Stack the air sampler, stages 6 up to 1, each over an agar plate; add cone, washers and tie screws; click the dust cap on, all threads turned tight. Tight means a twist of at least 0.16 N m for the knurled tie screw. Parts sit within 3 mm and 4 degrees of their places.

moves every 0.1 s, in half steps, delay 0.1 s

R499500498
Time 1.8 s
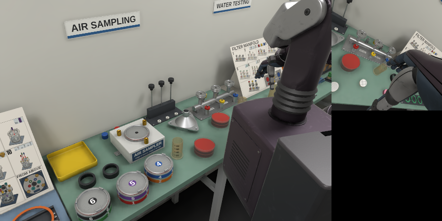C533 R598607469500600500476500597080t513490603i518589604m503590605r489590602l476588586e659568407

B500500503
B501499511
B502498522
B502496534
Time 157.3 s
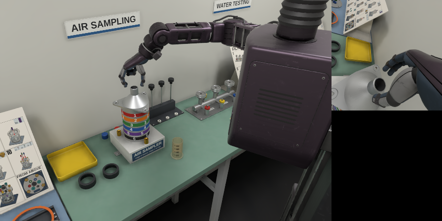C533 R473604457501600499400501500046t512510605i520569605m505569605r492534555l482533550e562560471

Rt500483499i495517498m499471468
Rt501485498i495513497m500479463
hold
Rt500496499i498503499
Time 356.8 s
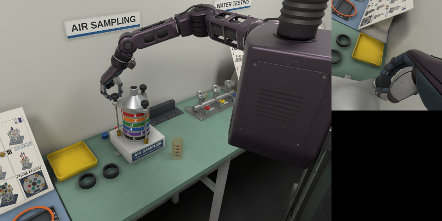C533 R455615455518598503403518485022t513522604i520557605m505557605r492534549l482533544e533547462

R500500503500618500500t500509498i499496499l500501499
R501498504500628500500r500501499
R503498503501632502500
R504498502501632502500e446490462
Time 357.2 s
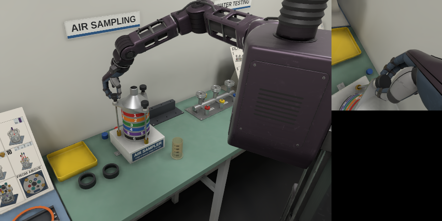C533 R455615455515598489421518559022t513521604i520556605m505557605r491535547l482534543e530545461

R506500500501632502500e432470445
R506498500500632500500t501508498i500497499m500497499r500501500e424458430
R506498500501602502500t500504500i500499500m500499500
R504498499503560500500t500499500i500501500m500501500r500499500
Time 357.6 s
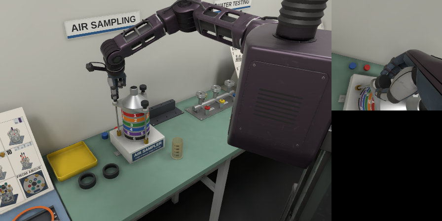C533 R455615455501598482496518598023t513520605i520556605m505556605r492536547l482535543e518540451

R504498499500518500500t500498500i500503500m500503500r500499500
R502498499500490500500t501497500i500505500m500505500e500494500
R499498498500446500500e517486517
R496498495500404500500
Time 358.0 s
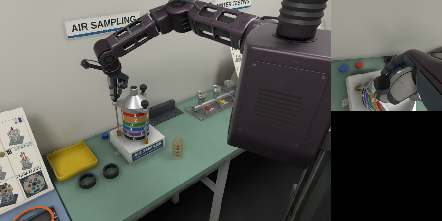C533 R455615456497599483518517597029t512517605i520559605m506559605r492535547l482535543e515540448

R496498495499376498500
R498498494500368500500m500501500r500500501l500499502
R498498494500366500500i500501500r500499505l500499504
R496498493500368500500
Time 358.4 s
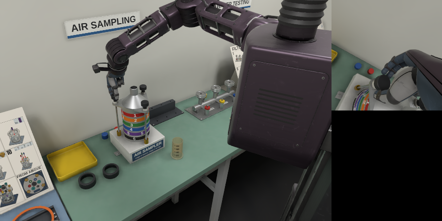C533 R455615455510598485449518584032t513516605i520561605m506562605r492535547l482534543e523538455

R498498494500376500500
R498498494498386501500r500500502l500500501
R500498494498394501500r500500502l500500501
R500500494500394500500l500500501
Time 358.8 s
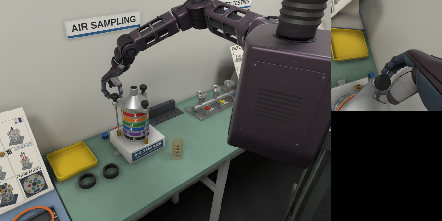C533 R455615455518598497403518518033t513516605i520562605m506562605r492534552l482533547e531542461

R502500493500392500500r500500502l500500501
R502498493500386500500l500500501
R503498495500378500500t500505500i500497501m500496500r500500502l501499502
R502500493498402501500t500507500i500496501m500495500
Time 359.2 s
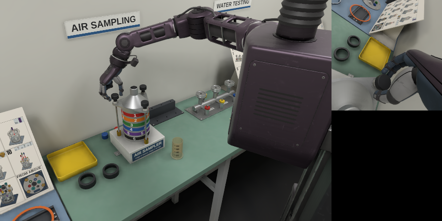C533 R455615455516598509416518449033t513516605i520562605m506562605r492534554l481533548e530552461

R502500493498438501500i500495500m500495500
R502498496501472502500t500505499m500498499
Rt500503500m500498500
Rt499503499
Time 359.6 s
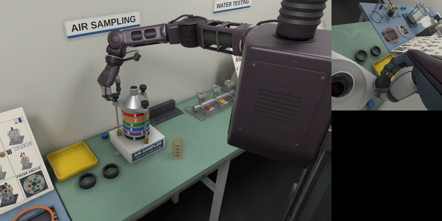C533 R455615454509599514450517415024t513520605i520557606m506557605r492534556l482532550e524556456

Rt499503499i500498500
Rt499504499
R502498499500504500500
R502500499500512500500t499505499m500498499
R500500500502536499500i499498499e520488514
